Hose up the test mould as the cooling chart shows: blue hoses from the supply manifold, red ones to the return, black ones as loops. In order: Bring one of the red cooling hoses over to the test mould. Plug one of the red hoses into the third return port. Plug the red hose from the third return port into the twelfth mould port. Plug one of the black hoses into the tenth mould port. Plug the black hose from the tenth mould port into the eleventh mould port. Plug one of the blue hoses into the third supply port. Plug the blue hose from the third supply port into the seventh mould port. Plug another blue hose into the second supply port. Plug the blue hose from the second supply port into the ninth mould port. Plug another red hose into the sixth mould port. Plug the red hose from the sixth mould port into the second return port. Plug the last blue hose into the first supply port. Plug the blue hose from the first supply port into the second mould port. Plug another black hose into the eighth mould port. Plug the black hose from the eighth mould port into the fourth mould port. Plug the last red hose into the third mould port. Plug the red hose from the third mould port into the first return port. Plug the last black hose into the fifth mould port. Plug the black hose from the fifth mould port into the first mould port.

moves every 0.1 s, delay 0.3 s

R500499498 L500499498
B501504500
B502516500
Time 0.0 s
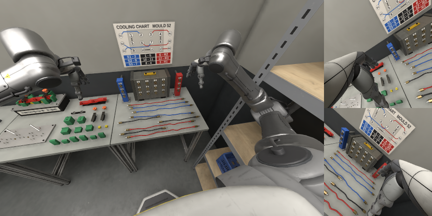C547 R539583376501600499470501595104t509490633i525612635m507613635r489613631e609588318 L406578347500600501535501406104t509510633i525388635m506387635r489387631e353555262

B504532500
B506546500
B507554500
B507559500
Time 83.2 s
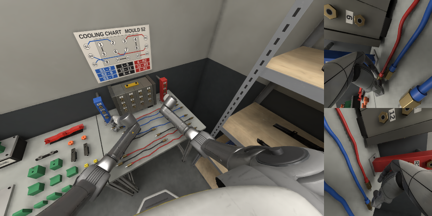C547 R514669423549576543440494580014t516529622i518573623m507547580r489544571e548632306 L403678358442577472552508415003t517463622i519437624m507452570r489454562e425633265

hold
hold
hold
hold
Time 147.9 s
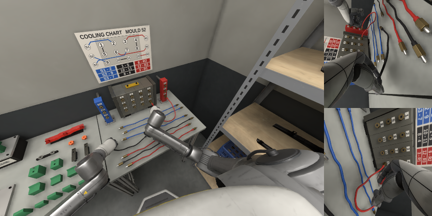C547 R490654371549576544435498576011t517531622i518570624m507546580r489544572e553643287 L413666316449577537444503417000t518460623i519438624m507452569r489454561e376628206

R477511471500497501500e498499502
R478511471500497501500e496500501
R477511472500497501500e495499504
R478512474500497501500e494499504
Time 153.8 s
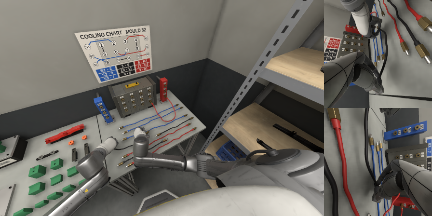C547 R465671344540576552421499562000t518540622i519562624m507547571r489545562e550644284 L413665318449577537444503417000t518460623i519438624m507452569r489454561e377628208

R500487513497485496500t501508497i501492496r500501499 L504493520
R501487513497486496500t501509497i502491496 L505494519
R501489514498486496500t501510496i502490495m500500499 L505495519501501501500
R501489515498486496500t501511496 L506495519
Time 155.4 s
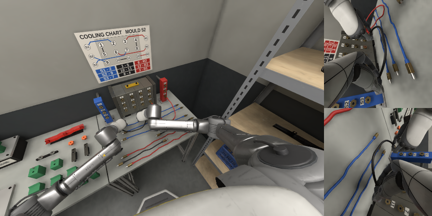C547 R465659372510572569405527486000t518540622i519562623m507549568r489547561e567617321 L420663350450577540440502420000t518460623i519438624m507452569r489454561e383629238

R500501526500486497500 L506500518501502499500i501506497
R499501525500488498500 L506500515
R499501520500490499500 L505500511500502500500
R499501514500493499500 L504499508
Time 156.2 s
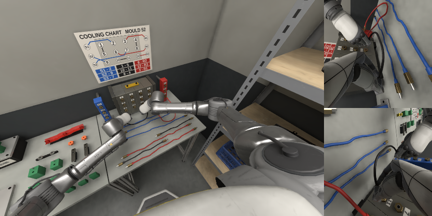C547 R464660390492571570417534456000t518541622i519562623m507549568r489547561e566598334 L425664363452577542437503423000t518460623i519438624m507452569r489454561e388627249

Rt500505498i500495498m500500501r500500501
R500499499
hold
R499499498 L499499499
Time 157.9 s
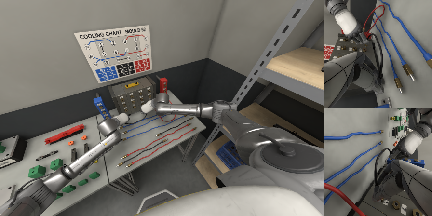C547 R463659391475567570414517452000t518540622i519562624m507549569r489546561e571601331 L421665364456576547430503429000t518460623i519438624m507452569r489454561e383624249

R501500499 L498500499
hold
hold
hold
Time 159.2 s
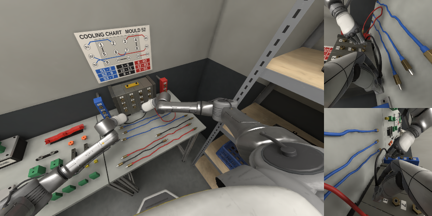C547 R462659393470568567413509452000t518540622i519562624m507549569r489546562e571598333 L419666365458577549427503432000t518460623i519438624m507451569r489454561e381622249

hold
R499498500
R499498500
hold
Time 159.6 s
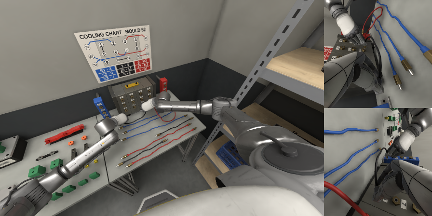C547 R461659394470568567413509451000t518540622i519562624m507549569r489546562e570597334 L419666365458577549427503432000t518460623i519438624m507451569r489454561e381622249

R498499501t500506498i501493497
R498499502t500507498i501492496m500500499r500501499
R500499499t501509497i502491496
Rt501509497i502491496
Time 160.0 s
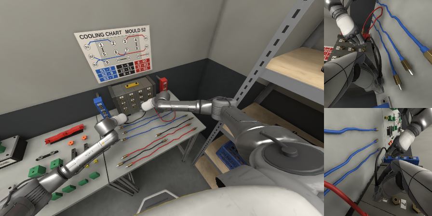C547 R461659394470568567413509451000t518540622i519562624m507549569r489546562e570597334 L419666365458577549427503432000t518460623i519438624m507451569r489454561e381622249

Rt501509497m500500499r500500499
Rt501509497
hold
hold
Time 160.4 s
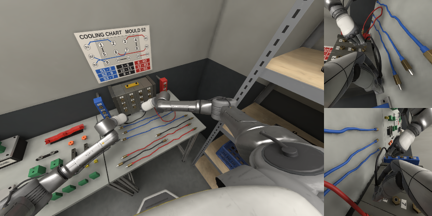C547 R461659394470568567413509451000t518541622i520562624m507549569r489547561e570597334 L419667365458577549427503432000t518460623i519438624m507451569r489454561e381622249

R501498497t500506498i500494497
R502498496501500501500t500505498
R502498496503499502500m500500501r500500501
R502498496504498502500
R503499497505498502500
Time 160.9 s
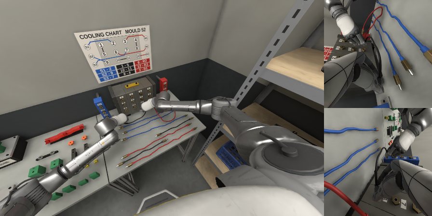C547 R461659394470568567413509451000t518541622i519562624m507549568r489546560e570597334 L419666365458577549427503432000t518460623i519438624m507451569r489454561e381622249

R502499498505498503500i501495498
hold
R501499499502499501500
hold
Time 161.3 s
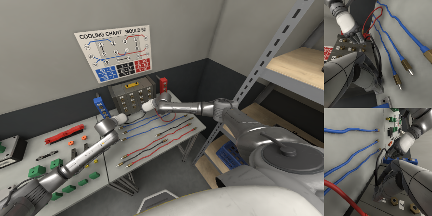C547 R462658393467564569414510450000t518540622i519562624m507549569r489546561e572599332 L419666365458577549427503432000t518460623i519438624m507451569r489454561e381622249

hold
hold
hold
hold
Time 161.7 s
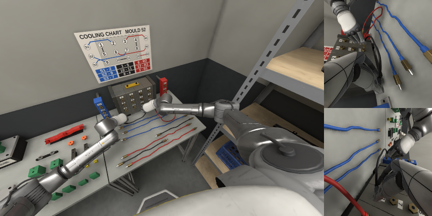C547 R462658393465561571414510449000t518540622i519562624m507549569r489547561e573600331 L419666365458577549427503432000t518460623i519438624m507451569r489454561e381622249

R500499498
hold
hold
R500498498
hold
R499499498
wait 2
R499499500
hold
R499499500
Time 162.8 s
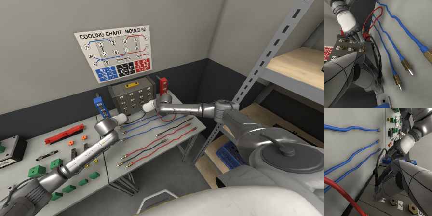C547 R462658393465561571414510449000t518540622i519562624m507549569r489547561e573600331 L419666365458577549427503432000t518460623i519438624m507451569r489454561e381622249

R499499500
R499499501
hold
R499499500
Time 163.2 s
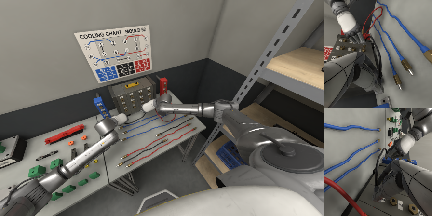C547 R461659393465561571414510449000t518540622i519562624m507549569r489547561e573600331 L419666365458577549427503432000t518460623i519438624m507451569r489454561e381622249

R499498500
R499498500
R500499501t500503500i500497499m500500501
R499499501t500504499i501496498m499500500
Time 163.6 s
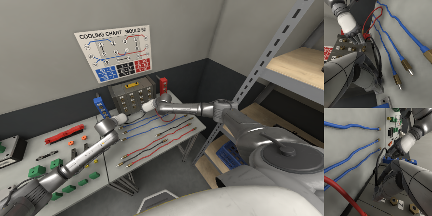C547 R461659394465561571414509449000t518540622i519562624m507549569r489547561e572600332 L419666365458577549427503432000t518460623i519438624m507451569r489454561e381622249

R500498498t500499501i500499501m499499511r500497510
Rt500498501i500502501
R501499497t500501500i500498500m500499508r500498507
Rt501506498i501495497m500500499r500501499
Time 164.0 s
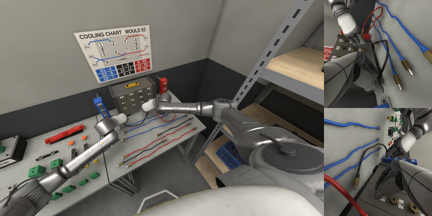C547 R460659395465561571414510449000t519545621i520558622m507548569r489547561e571599333 L419666365458577549427503432000t518460623i519438624m507451569r489454561e381622249

Rt501506498i501493497m500500496r500500497
Rt500507498i501493497r500500497
Rt500507498i501493497m500500497r500500497
R500499498500501500500t500507497
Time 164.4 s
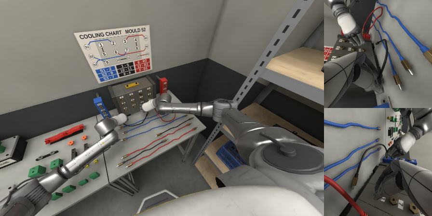C547 R461658395465561571414510449000t519545622i520558623m507547578r489544570e571599332 L419666365458577549427503432000t518460623i519438624m507451569r489454561e381622249

R500500497499503500500t499501499i500499498m500499500r500501500
R501502495497506500500t498492500i499508500m500500502r500500504
R501503493495510501500t497486501i498513501m500501504r500499505
R501503493494513501500m500501504r500499504
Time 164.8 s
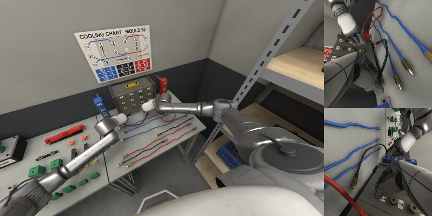C547 R461658395465561571414509450000t519546622i520557623m507547574r489544566e571600332 L419666365458577549427503432000t518460623i519438624m507451569r489454561e381622249

R502504493494515501500
R502504493494515501500m500500502r500500501
R502505493494515501500m500500502
R502505494494515501500
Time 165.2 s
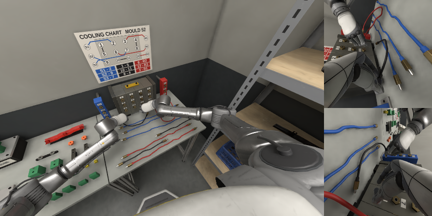C547 R461660393474566571408506460008t517534622i518568624m507547578r489543570e571608327 L419666365458577549427503432000t518460623i519438624m507451569r489454561e381622249

R502506495495515502500
R502507496496515502500
R500510496497515501500
R499512497498515501500
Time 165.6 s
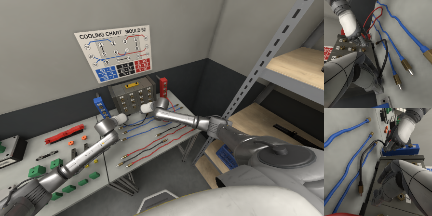C547 R462662391487572568402502480011t516531623i518570624m507547580r489543571e567619319 L419666365458577549427503432000t518460623i519438624m507451569r489454561e381622249

R498514499499515501500
R498515500500515501500
R498514500501514501500
R499512499501512500500
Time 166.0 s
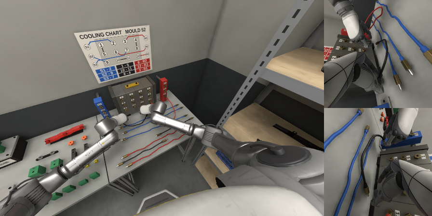C547 R463667390500576565400499501012t516531623i518570624m507547580r489543571e560628311 L419666365458577549427503432000t518460623i519438624m507451569r489454561e381622249

R499508499501509500500
R500505499501506500500
R501502500
R500500500501501500500
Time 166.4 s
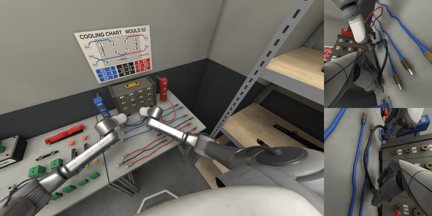C547 R463672390511576563402497520012t516531623i518570624m507547580r489543571e551634302 L419666365458577549427503432000t518460623i519438624m507451569r489454561e381622249

hold
hold
hold
hold
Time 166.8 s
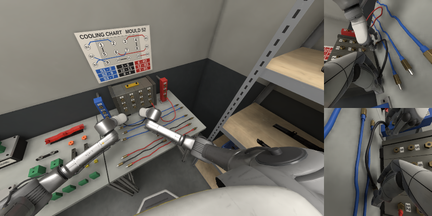C547 R462674391515576563403497526012t516531623i518570624m507547580r489543571e548636300 L419666365458577549427503432000t518460623i519438624m507451569r489454561e381622249

hold
R501499500
hold
R501498500
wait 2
R501500499
R500501499
R500503499
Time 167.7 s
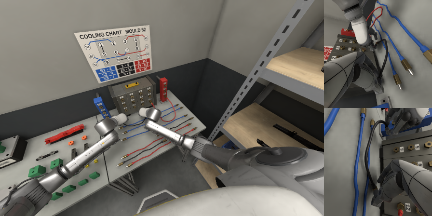C547 R462674391515576563403497526012t516531623i518570624m507547580r489543571e547636300 L419666365458577549427503432000t518460623i519438624m507451569r489454561e381622249

R499504499
R499504499
R499503498
R500503498
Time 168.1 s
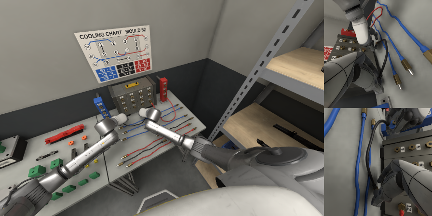C547 R462675391515576563403497526012t516531623i518570624m507547580r489543571e547636300 L419666365458577549427503432000t518460623i519438624m507451569r489454561e381622249

R500503498
R500502499
R500501499
R501501499
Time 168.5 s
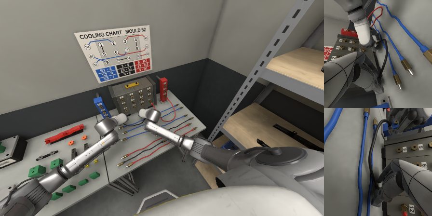C547 R462677391515576564403497526012t516531623i518570624m507547580r489543571e546636299 L419666365458577549427503432000t518460623i519438624m507451569r489454561e381622249

R501502499
R501499499
hold
hold
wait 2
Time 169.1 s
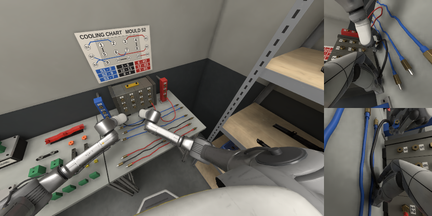C547 R462678391515576563403497526012t516531622i518570624m507547580r489543571e546636299 L419667365458577549427503432000t518460623i519438624m507451569r489454561e381622249

hold
Rt500502500i500498500
Rt501505500i501495500
Ri501494500
Rt501506500i501494500
Rt501505500i501494500
Rt501506500i501494500
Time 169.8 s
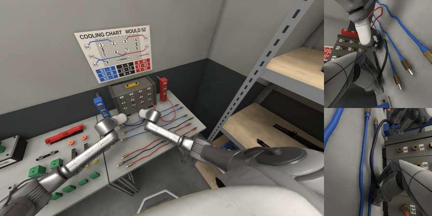C547 R462677391515576564403497526008t517534623i518568624m507547580r489543571e546636299 L419666365458577549427503432000t518460623i519438624m507451569r489454561e381622249

Rt501506500i501494500
Rt500503499i500497498
Rt501506497i501493496m500500497r500500498
Rt501510495i502489493r500500497
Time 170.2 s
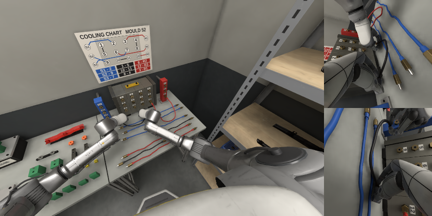C547 R462677391515576564403497526000t518539623i519563625m507547580r489543571e546636299 L419666365458577549427503432000t518460623i519438624m507451569r489454561e381622249

Rt501512495i502488494m500500496r500500497
Rt501512496m500500497r500500497
R501496500t501511496m500500497r500500497
R501493500t501511496m500500497r500500497
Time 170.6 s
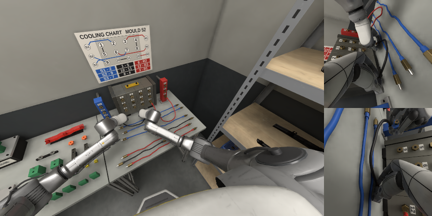C547 R462677391515576563403497526000t518540622i519562623m507547578r489543569e546636299 L419667365458577549427503432000t518460623i519438624m507451569r489454561e381622249

R501488500500499500500t501510497i502490496m500500497r500500497
R501487499500497500500t500506498i501493498m500500497r500501497
R501487499500495500500i501494498m500500497r500501497
R502490499500494500500m500500497
